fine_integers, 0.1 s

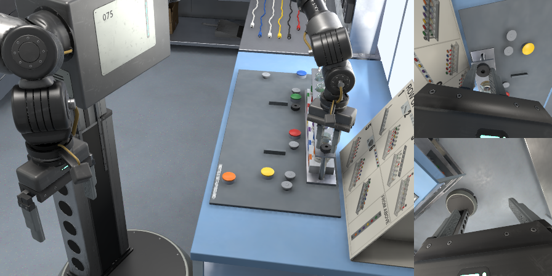R 394 -487 319, 0 0 -100, 0 -100 0, 110. L 618 191 128, 0 0 -100, -100 -3 0, 28. Base. Camera 935 -886 915, -44 69 -58, 84 54 0
39395,-48712,31861,-31413,1,4,11000,61810,19052,12781,-22521,21874,24,2831,0,0,0

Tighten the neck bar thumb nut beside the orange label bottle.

39400,-48682,31884,-31416,0,1,11000,61816,19037,12670,-16559,26671,19,1982,-2,-1,-6
